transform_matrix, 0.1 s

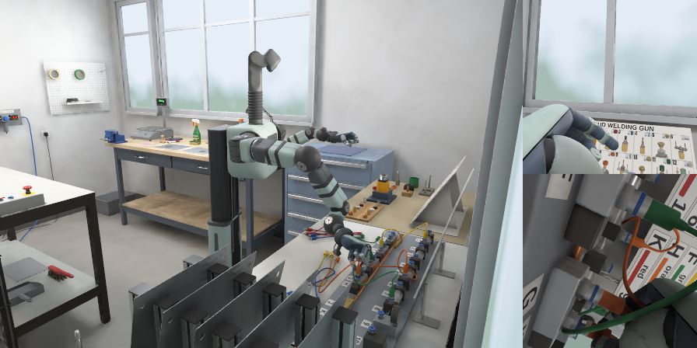R 544 -466 73, 0 -92 -40, 98 -7 17, 0, tips 9 32 104, 13 51 106, 6 38 53, -8 36 47. L 448 384 319, 56 -72 -42, -81 -36 -45, 17, tips 13 -19 105, 13 -60 105, 6 -37 62, -8 -34 55. Base. Camera 587 -1508 632, -31 92 -25, 95 32 -1
right matrix: 0.185 0.983 0.002 0.544 0.396 -0.073 -0.915 -0.466 -0.899 0.170 -0.403 0.073; gripper: 0.000; thumb: 0.009 0.032 0.104; index: 0.013 0.051 0.106; middle: 0.006 0.038 0.053; ring: -0.008 0.036 0.047
left matrix: -0.173 -0.814 0.555 0.448 -0.591 -0.365 -0.719 0.384 0.788 -0.453 -0.418 0.319; gripper: 0.017; thumb: 0.013 -0.019 0.105; index: 0.013 -0.060 0.105; middle: 0.006 -0.037 0.062; ring: -0.008 -0.034 0.055
base: 0.000 0.000 0.000

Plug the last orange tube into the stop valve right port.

right matrix: 0.189 0.982 0.004 0.541 0.402 -0.074 -0.913 -0.467 -0.896 0.174 -0.408 0.063; thumb: 0.016 0.059 0.090; index: 0.020 0.020 0.089; ring: -0.008 0.037 0.047
left matrix: -0.173 -0.814 0.555 0.449 -0.592 -0.365 -0.719 0.384 0.787 -0.453 -0.418 0.319; index: 0.013 -0.061 0.105
